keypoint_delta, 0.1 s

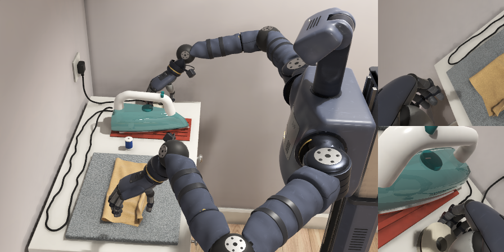R -80 1060 1633, 0 100 0, -93 0 -37, 63, tips 15 8 124, 21 85 125, 4 87 125, -13 81 122, -27 83 109. L -121 944 955, 0 100 0, 100 0 -6, 60, tips 15 -9 125, 21 -85 125, 4 -84 125, -13 -84 122, -27 -86 109. Camera 1889, 1 58 82, 100 -3 0

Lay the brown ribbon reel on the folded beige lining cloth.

R501464499485500494513500505t500515499i500491499m500494499r500499500l500500500 L500500500496500500505500499t500500500i500500500m500500500r500500500l500500500
